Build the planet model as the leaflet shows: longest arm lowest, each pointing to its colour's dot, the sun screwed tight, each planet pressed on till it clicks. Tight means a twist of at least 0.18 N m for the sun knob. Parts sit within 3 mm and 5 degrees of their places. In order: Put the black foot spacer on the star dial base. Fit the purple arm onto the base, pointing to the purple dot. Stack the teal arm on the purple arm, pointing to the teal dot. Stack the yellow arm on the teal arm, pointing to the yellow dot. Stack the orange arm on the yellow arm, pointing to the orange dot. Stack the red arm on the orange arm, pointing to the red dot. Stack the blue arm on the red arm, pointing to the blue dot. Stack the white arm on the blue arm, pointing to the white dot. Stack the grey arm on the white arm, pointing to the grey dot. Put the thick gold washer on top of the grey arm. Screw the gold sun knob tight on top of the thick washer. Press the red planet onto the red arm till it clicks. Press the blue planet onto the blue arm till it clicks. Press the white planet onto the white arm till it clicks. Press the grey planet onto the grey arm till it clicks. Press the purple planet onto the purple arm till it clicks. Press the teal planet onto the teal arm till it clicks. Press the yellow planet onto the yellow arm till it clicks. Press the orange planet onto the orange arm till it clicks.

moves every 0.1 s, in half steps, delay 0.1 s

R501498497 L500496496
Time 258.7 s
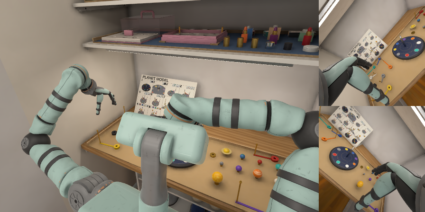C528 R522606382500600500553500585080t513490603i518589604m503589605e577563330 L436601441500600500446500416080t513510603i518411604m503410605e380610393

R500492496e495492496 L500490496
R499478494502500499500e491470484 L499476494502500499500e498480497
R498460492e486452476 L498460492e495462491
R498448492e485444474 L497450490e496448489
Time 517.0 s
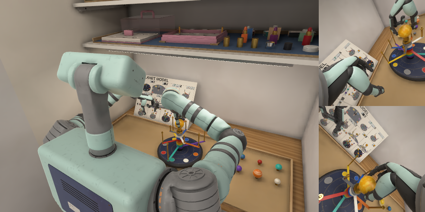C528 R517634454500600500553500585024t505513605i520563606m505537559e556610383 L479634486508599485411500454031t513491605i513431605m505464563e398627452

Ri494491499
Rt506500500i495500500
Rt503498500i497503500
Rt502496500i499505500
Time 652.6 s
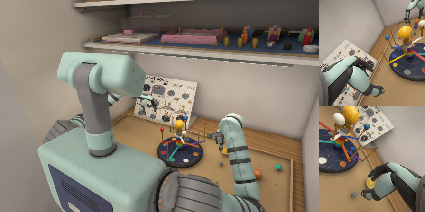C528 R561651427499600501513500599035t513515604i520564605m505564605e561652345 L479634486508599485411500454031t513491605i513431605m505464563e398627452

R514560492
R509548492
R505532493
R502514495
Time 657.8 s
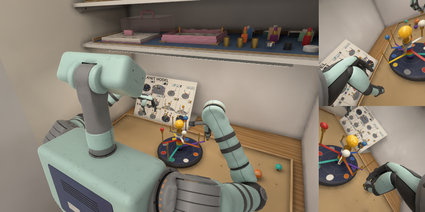C528 R543632425501600502522498598007t513530604i520550605m505550605e566640356 L479634486508599485411500454031t513491605i513431605m505464563e398627452

R419468511
R419474515
R420480524
R424486536e455476559
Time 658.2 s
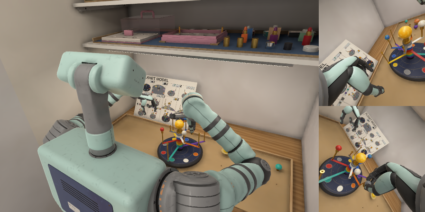C528 R526625428502600502522498598007t513530604i520550605m505550605e569624366 L479634486508599485411500454031t513491605i513431605m505464563e398627452

R430490546e442492560
R435492552e436498554
R441496558e433502549
R449498565t500517494i499490497m500491496e434502542
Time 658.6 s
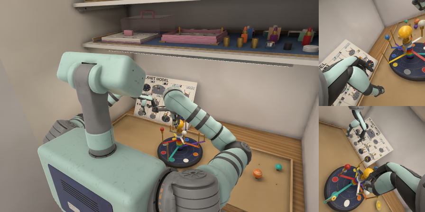C528 R510624438501600501522498598007t513530604i520550605m505550605e557619379 L479634486508599485411500454031t513491605i513431605m505464563e398627452

R466514570e452498529
R484530566503500498500e477488515
R503540551e497492504
R514540533e504510495
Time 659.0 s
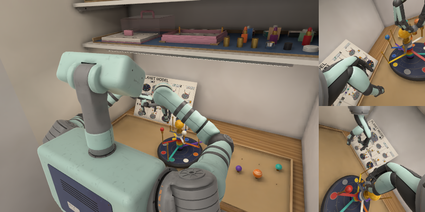C528 R502627454502600501522498598006t513530604i521549605m505550605e547616386 L479634486508599485411500454031t513491605i513431605m505464563e398627452

R516530521e503516494
R511516512
R505506504t501511496i498495498m500493497
hold
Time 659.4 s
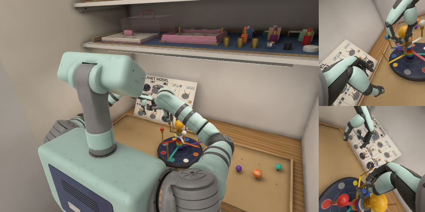C528 R505634460502600502522497598006t513530604i521548605m505550605e547618386 L479634486508599485411500454031t513491605i513431605m505464563e398627452

hold
hold
R503496496503500501500
R504498495504500503500
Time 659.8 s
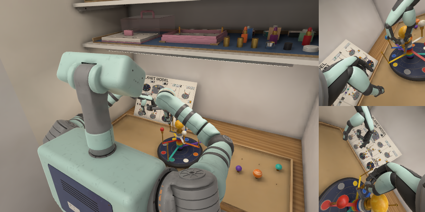C528 R505634460502600502522497598007t513530604i520549605m505550605e547618386 L479634486508599485411500454031t513491605i513431605m505464563e398627452

R504500495
R503500496501500502500
hold
hold
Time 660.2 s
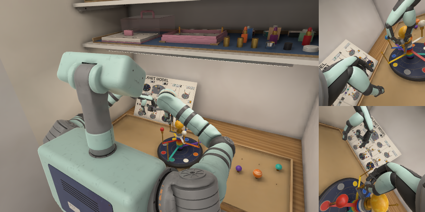C528 R505635460501600504522496598007t513530604i520549605m505550605e548619385 L479634486508599485411500454031t513491605i513431605m505464563e398627452

R501498497
R501500497
hold
R500500496
R500500496
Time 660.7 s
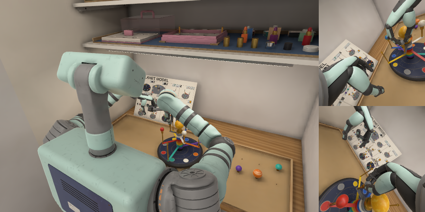C528 R505635460500600504522496598007t513530604i520549605m505550605e548619385 L479634486508599485411500454031t513491605i513431605m505464563e398627452

R501500497
R501500497
R501500497
R501500497
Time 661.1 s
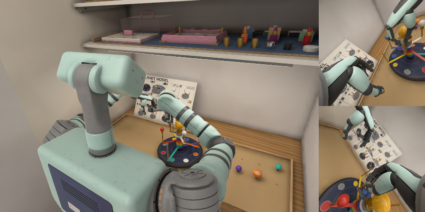C528 R505636460500600504522496598007t513530604i520549605m505550605e548620385 L479634486508599485411500454031t513491605i513431605m505464563e398627452

R500500496
R500500496
R503500496
Rt502513495i499493497
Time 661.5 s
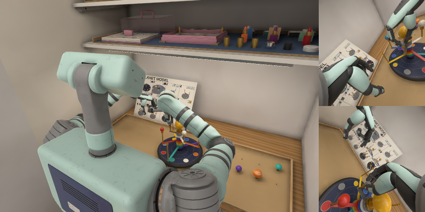C528 R505637460500600504522496598007t513530604i520549605m505550605e548620385 L479634486508599485411500454031t513491605i513431605m505464563e398627452

Rt501512496
Rt502514495i498493497m500492496
R501498497t502517494i498492497m500491496
hold
R501496497
R501494497t501515494
Rt501513495i498493497m499492496
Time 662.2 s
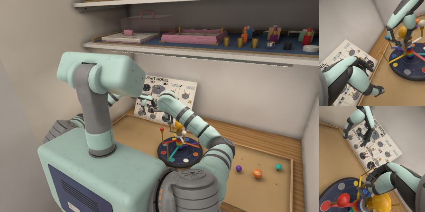C528 R505637460500600504522496598006t513530604i521549605m506550605e548620384 L479634486508599485411500454031t513491605i513431605m505464563e398627452

Rt500511496i498494498m499493497
hold
Rt501511496
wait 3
R500494496
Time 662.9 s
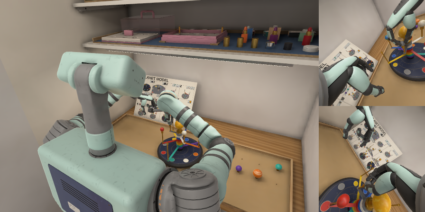C528 R505637460500600504522496598007t513530604i520549605m505550605e548620385 L479634486508599485411500454031t513491605i513431605m505464563e398627452

hold
R501494497t501512496
Rt501514495i498493497m500492496
Rt502516494i498492497m500491496
Rt502517494
hold
Rm500491495
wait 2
Rt501508498i499496499m500495498
Rt499500500i500499500m500500501
Rt500499500i500501500m500501500
Rt500499500i500502500m500502500
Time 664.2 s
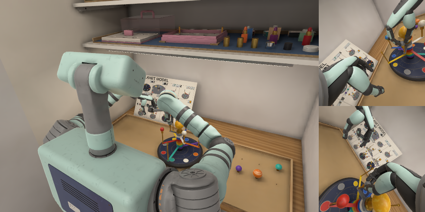C528 R505636460500600504522496598008t513529605i520549605m505551606e548620385 L479634486508599485411500454031t513491605i513431605m505464563e398627452

Rt500498499i500502499m500502499
Rt500498500i500503500m500503500
Rt500491500i500509500m500508500
Rt500486500i500514501m500513500
hold
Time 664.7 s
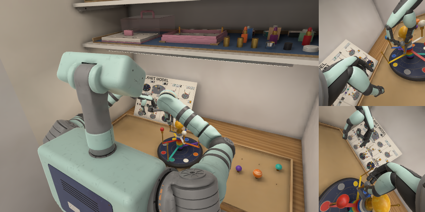C528 R505636460500600504522496598016t513526604i520553605m505555606e548620385 L479634486508599485411500454031t513491605i513431605m505464563e398627452

hold
hold
hold
hold
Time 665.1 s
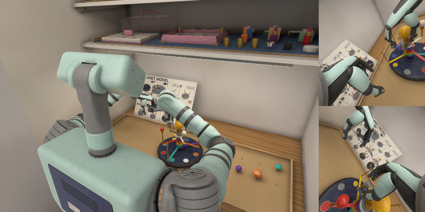C528 R505636460500600504522496598039t512514604i520565606m505566605e548620385 L479634486508599485411500454031t513491605i513431605m505464563e398627452

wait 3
R500490496
R500478496
R495462487
R484448472
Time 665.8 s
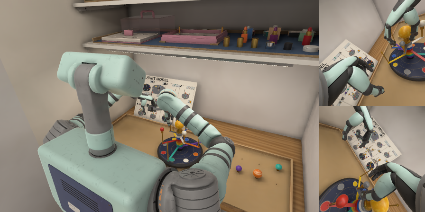C528 R505634460500600504522496598039t512513604i520565606m505566605e548619385 L479634486508599485411500454031t513491605i513431605m505464563e398627452

R485444453
R498450435500502500500
R517466424
R538484424498502501500
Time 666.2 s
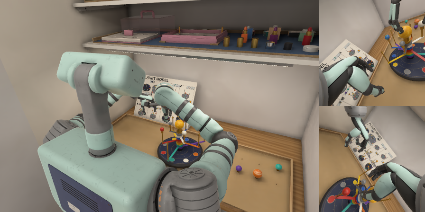C528 R503624451500600505522495597039t512513604i520565606m505566605e551614385 L479634486508599485411500454031t513491605i513431605m505464563e398627452

R551496428496502500500
R560500432496502500500e559504449
R567502440e556512444
R572502448497502499500e551516439
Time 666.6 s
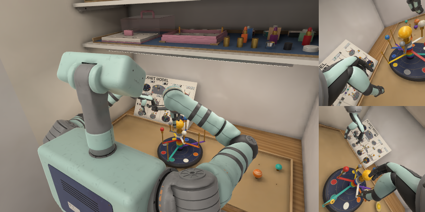C528 R513622436500600504524496597039t513513604i520565606m505566605e564613375 L479634486508599485411500454031t513491605i513431605m505464563e398627452

R577506462e542524440
R583512476497502499500e533534440
R586518486497504499500e524540445
R586522493e516542450
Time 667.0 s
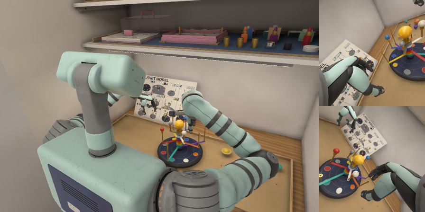C528 R530624427500600503524497597039t513513604i520565606m505566605e574618362 L479634486508599485411500454031t513491605i513431605m505464563e398627452

R583526497e509544454
R581526498500502500500e503540457
R579530495e500538459
R577534491499502498500e498536460
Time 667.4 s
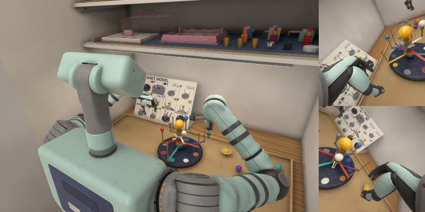C528 R549630427500600502526498597039t513513604i520565606m505566605e577627351 L479634486508599485411500454031t513491605i513431605m505464563e398627452

R575538486499504498500e500534459
R570542477e499532453
R564548471499502498500e495534450
R559552470500502500500
